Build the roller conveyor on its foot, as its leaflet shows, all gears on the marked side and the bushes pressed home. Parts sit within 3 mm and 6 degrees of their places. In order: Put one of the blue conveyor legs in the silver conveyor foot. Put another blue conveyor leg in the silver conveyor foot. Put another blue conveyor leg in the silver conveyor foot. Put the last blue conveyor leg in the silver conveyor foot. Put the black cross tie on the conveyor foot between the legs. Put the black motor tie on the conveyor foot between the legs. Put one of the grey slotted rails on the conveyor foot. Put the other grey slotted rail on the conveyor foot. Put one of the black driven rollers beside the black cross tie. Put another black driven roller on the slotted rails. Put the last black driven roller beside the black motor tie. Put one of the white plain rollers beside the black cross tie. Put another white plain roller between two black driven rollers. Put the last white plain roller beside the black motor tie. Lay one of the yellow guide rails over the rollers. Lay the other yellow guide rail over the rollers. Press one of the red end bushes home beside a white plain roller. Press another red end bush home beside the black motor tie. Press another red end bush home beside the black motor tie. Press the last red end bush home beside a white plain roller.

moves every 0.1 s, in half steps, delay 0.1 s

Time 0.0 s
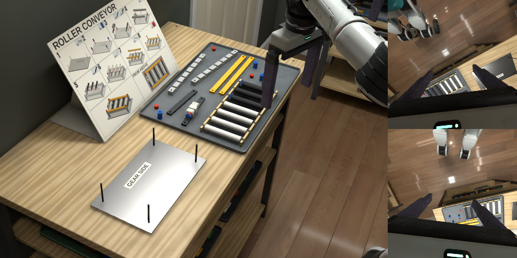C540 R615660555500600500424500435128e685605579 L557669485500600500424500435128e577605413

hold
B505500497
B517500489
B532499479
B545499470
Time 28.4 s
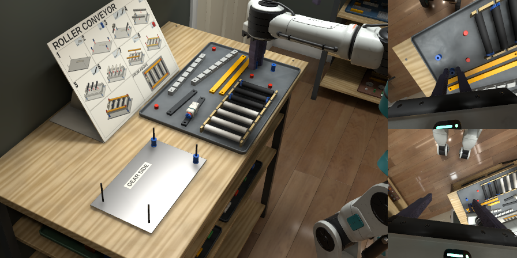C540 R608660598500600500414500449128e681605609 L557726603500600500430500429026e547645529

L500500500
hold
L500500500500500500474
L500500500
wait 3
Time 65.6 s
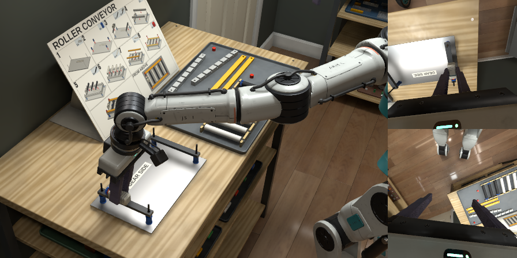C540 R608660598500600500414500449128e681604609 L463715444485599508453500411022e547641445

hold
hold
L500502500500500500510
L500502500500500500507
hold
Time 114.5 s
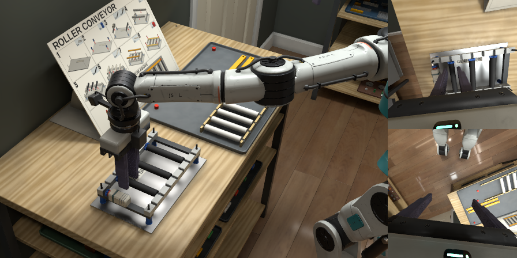C540 R608660598500600500414500449128e681605609 L467714457500600500546500589030e542639455

L490452571500522500500
L490468596498546501500
L495488605498572501500
L507500601500584500500
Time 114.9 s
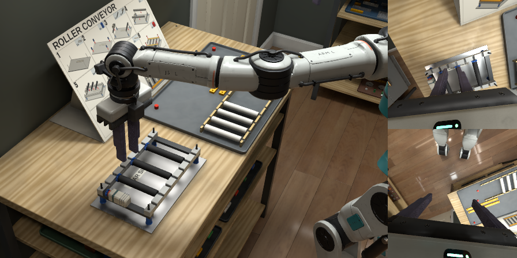C540 R608660598500600500414500449128e681605609 L465706473500600500568500573030e540638459

L519500595502586499500
L538500587502588499500
L554500579500588500500
L568500564500586500500
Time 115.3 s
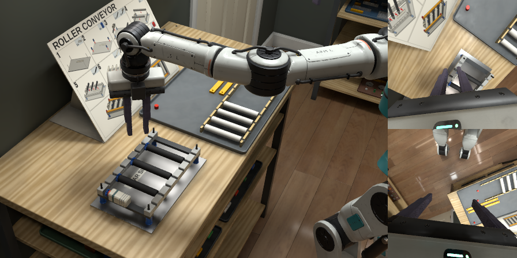C540 R608660598500600500414500449128e681605609 L471706494500600500599500515030e539637462

L578500556501586497500
L583502552501588497500
L584504550501588497500
L584504548501586497500
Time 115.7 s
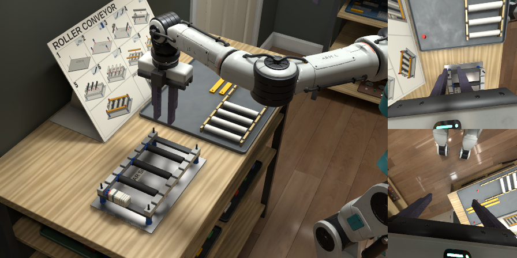C540 R608660598500600500414500449128e681605609 L488706507499600500586501450030e542638455

L582506548499586498500
L582508550499588498500
L584508550501588497500
L582508550501586497500
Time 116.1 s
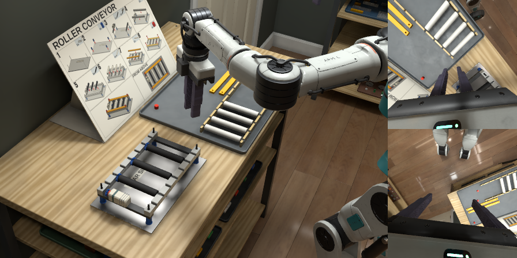C540 R608660598500600500414500449128e681605609 L506708518499600500536500407030e543638452

L582508550499586498500
L588512555499584498500
Re500500500 L591516558499578498500e484494535
L590522560499554498500e482490546
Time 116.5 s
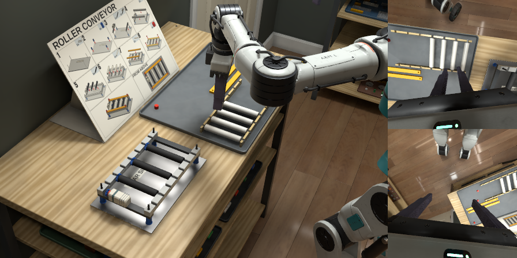C540 R608660598500600500414500449128e681605609 L525710529499600500472500404030e542639455

L582524561502526499500
L561528543501510497500
L534522526
L513512513
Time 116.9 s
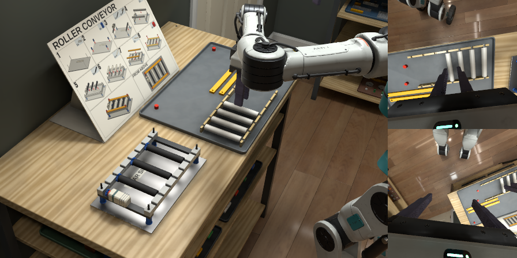C540 R608660598500600500414500449128e681604609 L540715541499600500453500412030e538637465

L503504503
hold
hold
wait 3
L496516501
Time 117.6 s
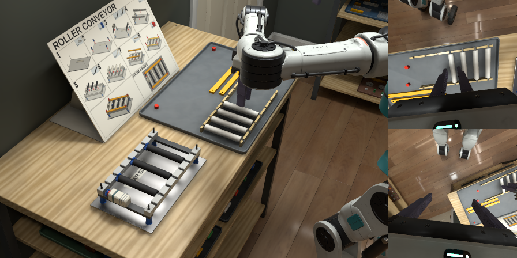C540 R608660598500600500414500449128e681604609 L542716541500600500453500412030e537638467

L494532502
L496538501
L498536501
L500522500
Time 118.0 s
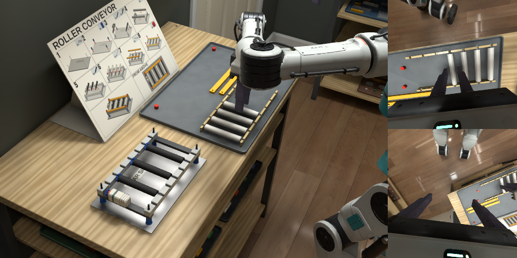C540 R608660598500600500414500449128e681604609 L541722542500600500454500411030e537639468

hold
hold
L502500499500500500470
hold
L500500500
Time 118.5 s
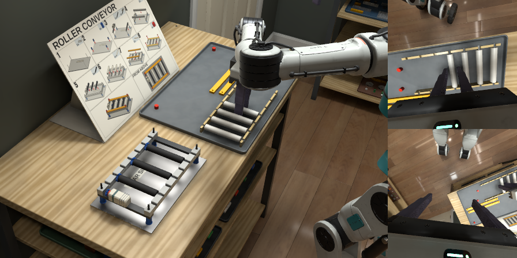C540 R608660598500600500414500449128e681604609 L541725542500600500453500411030e537639469

hold
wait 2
L500498500
L500488500
L500474500
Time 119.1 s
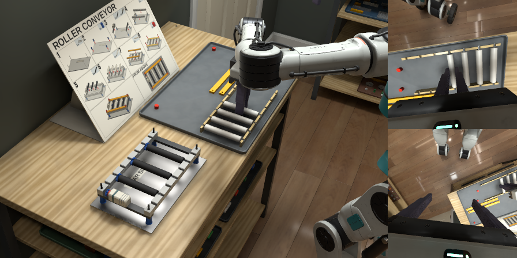C540 R608660598500600500414500449128e681604609 L541725542500600500453500411017e537639469

L497452497
L490434489
L462434462
L435448433
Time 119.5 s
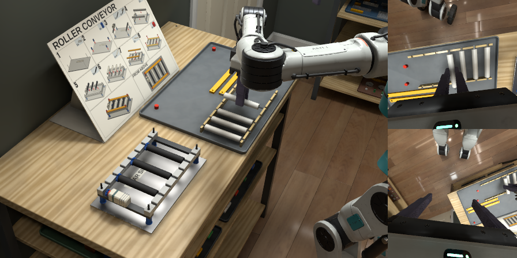C540 R608660598500600500414500449128e681604609 L540715541500600501453501412017e538638466

L419468415
L412484409
L410492408
L410496408e528510457
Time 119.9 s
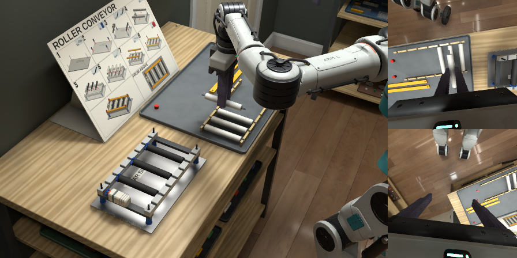C540 R608660598500600500414500449128e681605609 L521706521501600501453501412017e545639448

L410498408e521512470
L412498409e516508478
L416498414e513506487
L423500422
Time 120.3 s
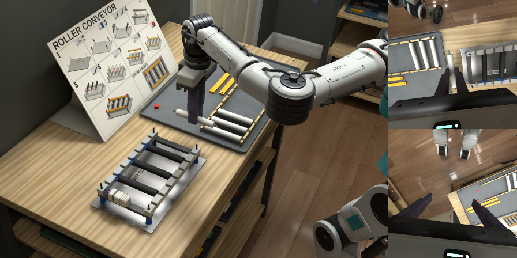C540 R608660598500600500414500449128e681605609 L504706503501600501453501412017e549640443

L443502443
L465502465
L483500487
hold
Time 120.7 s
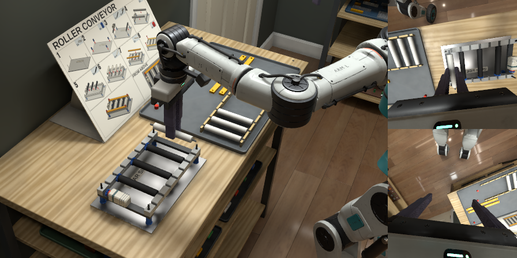C540 R608660598500600500414500449128e681605609 L491706490501600501454501411017e549641442

hold
hold
L500500500
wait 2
L500512500
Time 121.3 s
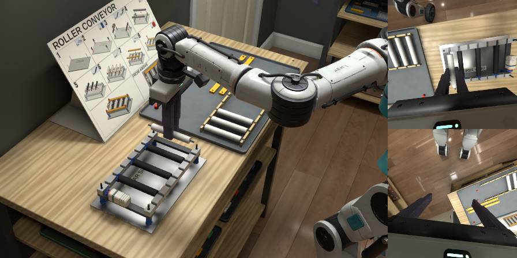C540 R608660598500600500414500449128e681605609 L491706490500600500453500412017e549641442

L500526500
L502532499
L502530499
L499524498
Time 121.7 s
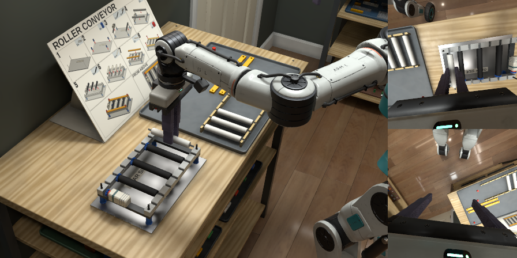C540 R608660598500600500414500449128e681605609 L491711490500600500453500411017e549640442

L499518498
L500518500
L500516500
L500510500
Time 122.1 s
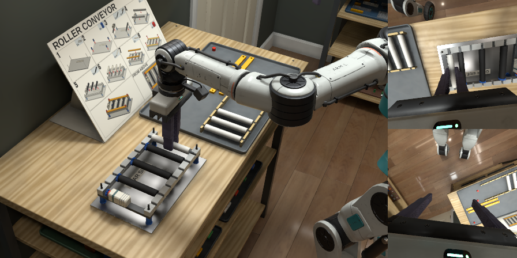C540 R608660598500600500414500449128e681605609 L491715489500600500453500411017e549640442

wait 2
L500500500
L500500500500500500510
L500500500500500500504
hold
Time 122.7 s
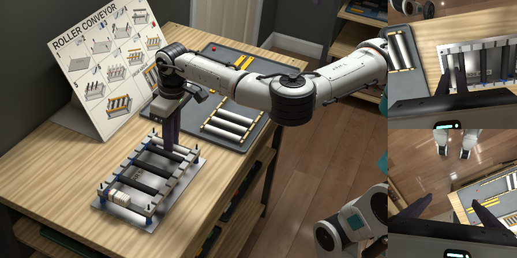C540 R608660598500600500414500449128e681605609 L491717489500600500453500411017e549640442

hold
hold
hold
L500498500
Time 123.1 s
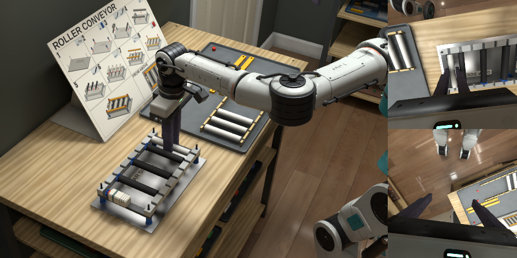C540 R608660598500600500414500449128e681605609 L491717489500600500453500411021e549640442

L500486500
L503474503
L520458514
L541450528
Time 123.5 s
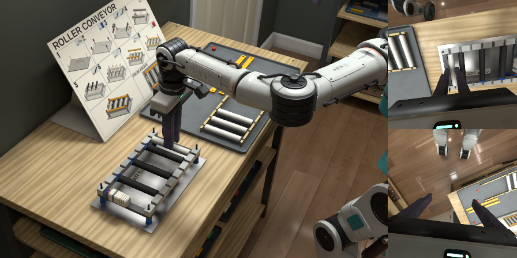C540 R608660598500600500414500449128e681605609 L493711491500600500453500411021e550640441

L566468545
L585494558e509508490
L593516562
L591530562
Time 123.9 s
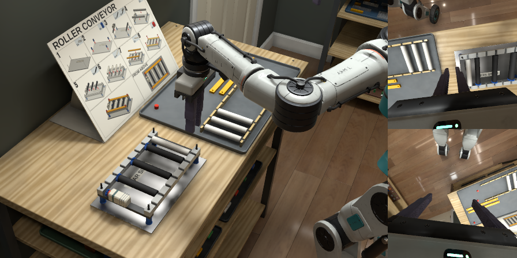C540 R608660598500600500414500449128e681605609 L510708502499600500453500411021e551641439

L584538554
L571536548
L551528533
L532518519
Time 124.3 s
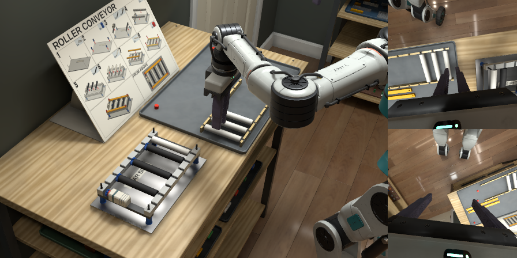C540 R608660598500600500414500449128e681605609 L524715512499600500453499412021e550641441

L514508510
hold
hold
L500500500
hold
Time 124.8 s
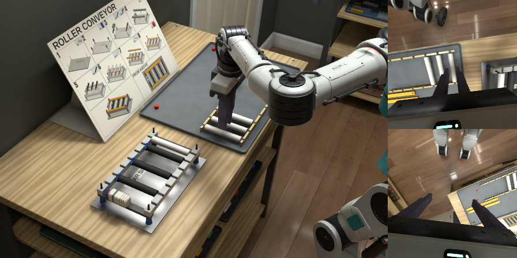C540 R608660598500600500414500449128e681605609 L526716514500600500453500411021e549640442

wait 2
L500516500500500500509
L498532501
L498540501
L500536500
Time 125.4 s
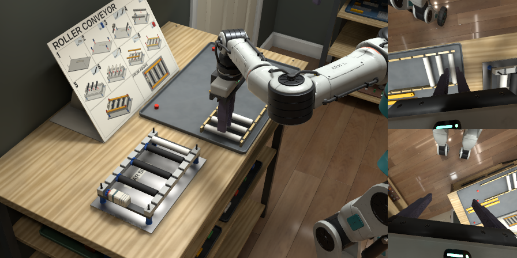C540 R608660598500600500414500449128e681605609 L526720514500600500453500411021e549640443

L500522500
hold
hold
hold
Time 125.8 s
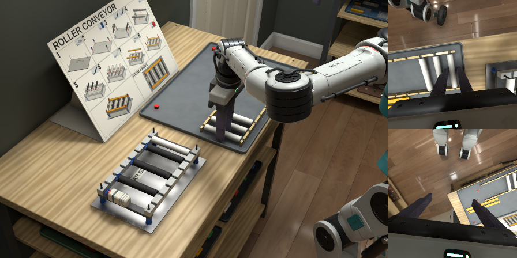C540 R608660598500600500414500449128e681605609 L526725514500600500453500411030e548640444

hold
hold
L500500500500500500470
hold
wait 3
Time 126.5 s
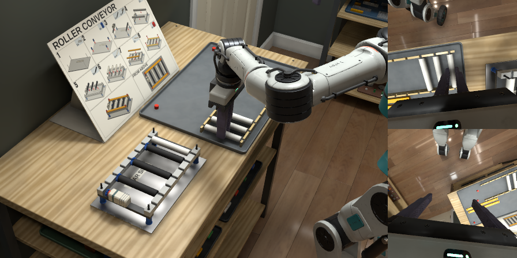C540 R608660598500600500414500449128e681605609 L526725514500600500453500411017e548640444

hold
L500494500
L500482500
L500462500
L499436498
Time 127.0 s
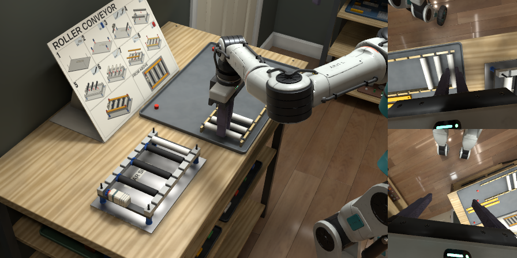C540 R608660598500600500414500449128e681605609 L526721514500600500453500412017e549640443

L482426483e513508487
L452432457e514510480
L425454434e518508477
L409480419e515508482
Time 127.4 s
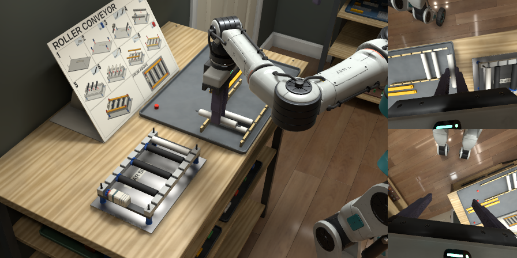C540 R608660598500600500414500449128e681605609 L519707508500600501453501412017e551641440

L403494412
L400500411
L404502414
L407502419
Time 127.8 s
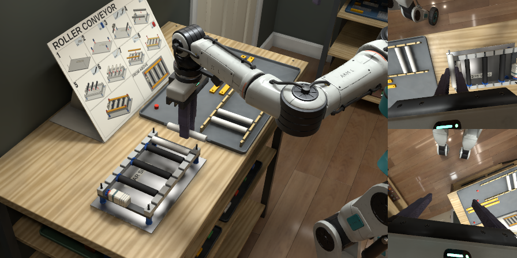C540 R608660598500600500414500449128e681605609 L498706488501600501454502411017e553642437

L423502433
L447502455
L471502476
L489502491
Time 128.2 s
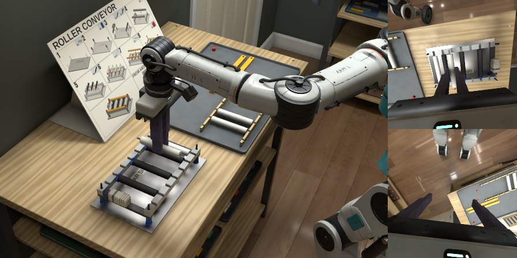C540 R608660598500600500414500449128e681605609 L484706476501600501454501411017e550640441

hold
hold
hold
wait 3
L500512500
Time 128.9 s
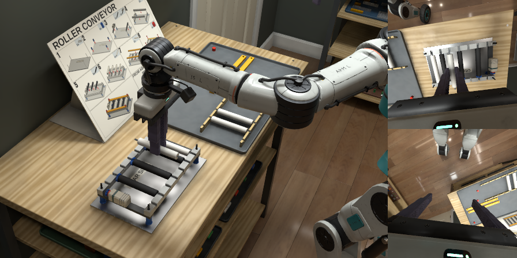C540 R608660598500600500414500449128e681605609 L483706475500600500453500411017e550640441

L500526500
L500532500
L498528501
L500522500
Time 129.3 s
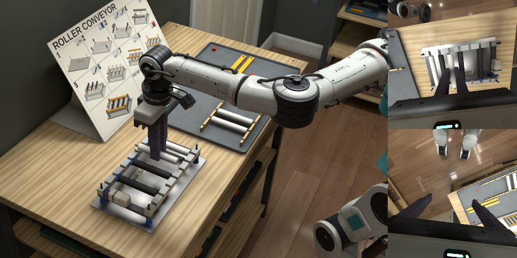C540 R608660598500600500414500449128e681605609 L483711475500600500454500411017e550640441

L500518500
L500518500
L500518500
hold
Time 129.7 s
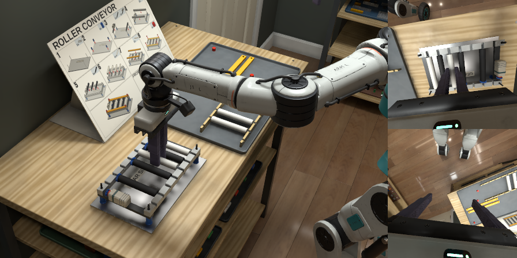C540 R608660598500600500414500449128e681605609 L483716475500600500454500411017e550640441

hold
L500500500
hold
L500500500500500500510
L500500500500500500504
hold
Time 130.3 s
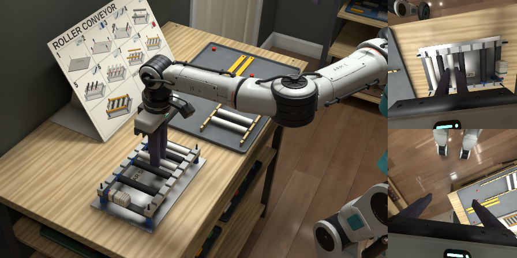C540 R608660598500600500414500449128e681605609 L483717475500600500454500411017e550640441

hold
hold
hold
L500498500
L500484500e504506499
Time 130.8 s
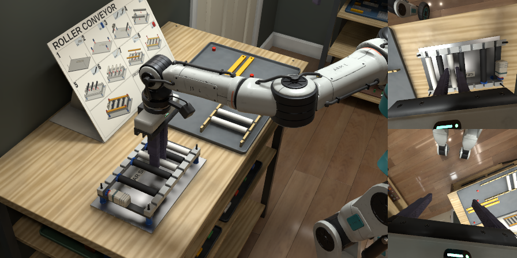C540 R608660598500600500414500449128e681605609 L483717475500600500454500411021e550640441

L506468504e504508494
L528454526
L553452552
L574468574
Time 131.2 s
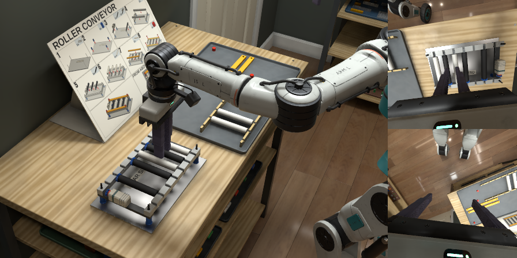C540 R608660598500600500414500449128e681605609 L487709479500600500454500411021e551641440

L588490584
L594504591
L595508593e493502511
L595514593e484500520
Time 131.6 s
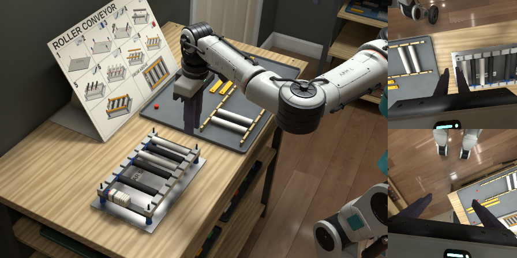C540 R608660598500600500414500449128e681605609 L506707498499600500454499411021e553641438

L592520591e477494531
L588530584
L575538574
L554536554
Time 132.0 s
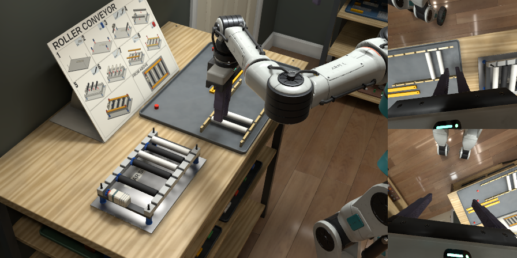C540 R608660598500600500414500449128e681605609 L525712517499600500454499411021e548640444

L534526531
L515514514
hold
hold
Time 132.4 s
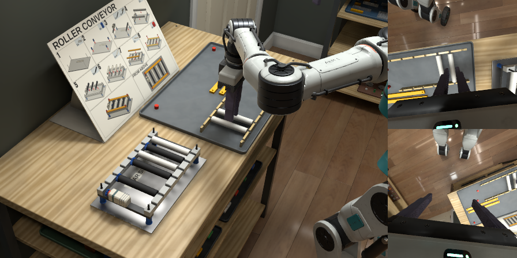C540 R608660598500600500414500449128e681605609 L532716523500600500454500411021e545639449

L500500500
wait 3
L498516501500500500509
L498534501
L498540501
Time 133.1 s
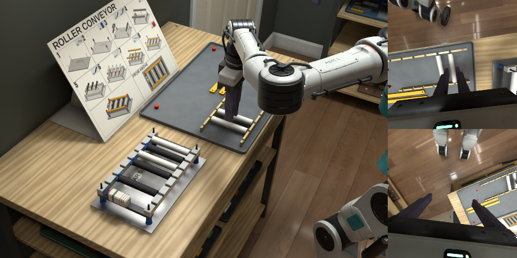C540 R608660598500600500414500449128e681605609 L531718523500600500454500411021e544639449

L499534503
L500520500
hold
hold
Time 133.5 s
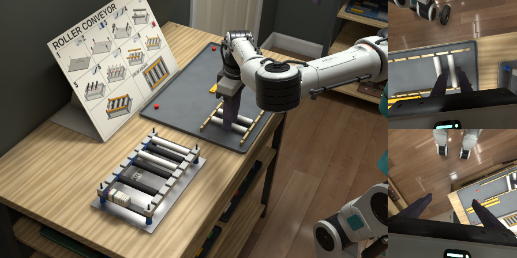C540 R608660598500600500414500449128e681605609 L531725523500600500453500411030e544640451

L500500500
hold
hold
L500500500500500500470
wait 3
